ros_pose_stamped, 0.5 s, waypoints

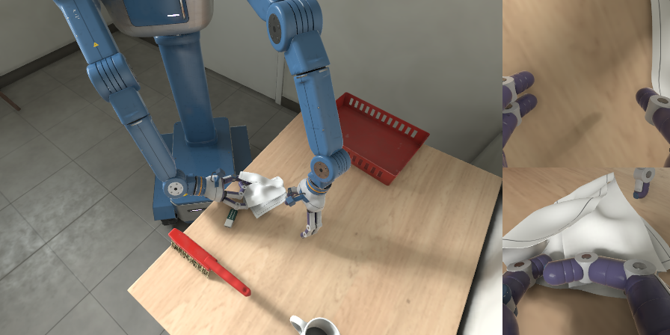R 500 194 17, 0 92 -40, 99 5 12, 31, tips 0 -40 146, 12 -20 112, -12 37 147. L 622 325 42, 4 -24 -97, -95 -30 3, 93, tips 0 56 145, 12 -55 146, -12 -55 146. Camera 997 153 799, -60 6 -80, 13 99 -2
right_pose: {position: {x: 0.5002, y: 0.1938, z: 0.0167}, orientation: {x: -0.550, y: -0.628, z: -0.414, w: 0.362}}
right_gripper: {position: 0.0312}
right_thumb: {thumb_x: 0.0000, thumb_y: -0.0398, thumb_z: 0.1456}
right_index: {index_x: 0.0115, index_y: -0.0199, index_z: 0.1117}
right_middle: {middle_x: -0.0115, middle_y: 0.0370, middle_z: 0.1466}
left_pose: {position: {x: 0.6221, y: 0.3250, z: 0.0418}, orientation: {x: 0.801, y: -0.586, z: 0.087, w: 0.084}}
left_gripper: {position: 0.0932}
left_thumb: {thumb_x: 0.0000, thumb_y: 0.0556, thumb_z: 0.1453}
left_index: {index_x: 0.0115, index_y: -0.0549, index_z: 0.1465}
left_middle: {middle_x: -0.0115, middle_y: -0.0546, middle_z: 0.1464}

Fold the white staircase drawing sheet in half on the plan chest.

right_pose: {position: {x: 0.4993, y: 0.1935, z: 0.0124}, orientation: {x: -0.556, y: -0.626, z: -0.407, w: 0.366}}
right_gripper: {position: 0.0314}
right_thumb: {thumb_x: 0.0000, thumb_y: -0.0395, thumb_z: 0.1456}
right_index: {index_x: 0.0115, index_y: -0.0201, index_z: 0.1114}
right_middle: {middle_x: -0.0115, middle_y: 0.0385, middle_z: 0.1473}
left_pose: {position: {x: 0.6083, y: 0.3187, z: 0.0394}, orientation: {x: 0.814, y: -0.569, z: 0.088, w: 0.082}}
left_gripper: {position: 0.0940}
left_thumb: {thumb_x: 0.0000, thumb_y: 0.0564, thumb_z: 0.1451}
left_index: {index_x: 0.0115, index_y: -0.0552, index_z: 0.1464}
left_middle: {middle_x: -0.0115, middle_y: -0.0549, middle_z: 0.1470}
